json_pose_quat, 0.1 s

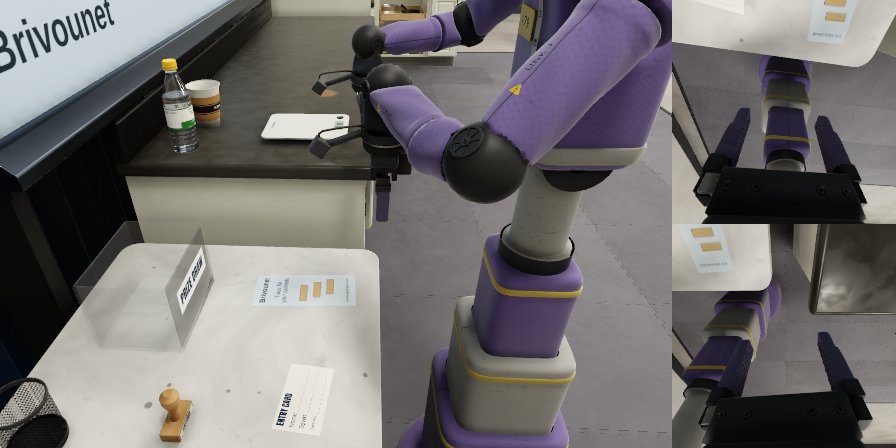R 299 -246 1020, -1 0 -100, 12 -99 0, 68. L 273 37 1023, 0 0 -100, 0 -100 0, 68. Camera 298 674 1401, 6 -83 -55, -100 -7 -1
{"right": {"position": [0.299, -0.246, 1.020], "rotation": [0.002, -0.998, -0.062, 0.003], "gripper": 0.068}, "left": {"position": [0.273, 0.037, 1.023], "rotation": [0.001, -1.000, 0.000, 0.000], "gripper": 0.068}}

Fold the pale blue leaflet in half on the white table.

{"right": {"position": [0.334, -0.192, 1.020], "rotation": [-0.001, -0.979, -0.204, 0.000]}, "left": {"position": [0.268, 0.071, 1.021], "rotation": [0.000, -1.000, 0.000, 0.001]}}
